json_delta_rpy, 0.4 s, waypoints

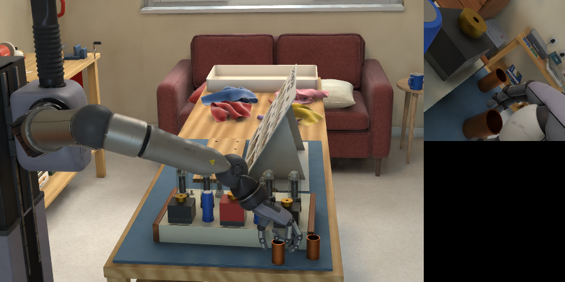R 625 -271 46, 0 0 -100, 100 0 0, 43, tips 13 11 104, 20 67 105, 6 67 106, -8 34 55. Base. Camera 668 -1572 718, -13 94 -31, 99 13 -3

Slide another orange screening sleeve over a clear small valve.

{"arm": {"position": {"x": 0.3, "y": -0.7, "z": -0.2}, "grip": 0.35, "thumb": {"thumb_x": 0.0, "thumb_y": 7.5, "thumb_z": 0.5}, "index": {"index_x": -0.5, "index_y": -8.5, "index_z": 0.2}, "middle": {"middle_x": 0.0, "middle_y": -8.9, "middle_z": 0.0}, "ring": {"ring_x": 0.0, "ring_y": 0.0, "ring_z": -0.1}}, "base": {"forward": -0.1, "left": -0.2, "turn_left": 0.0}}
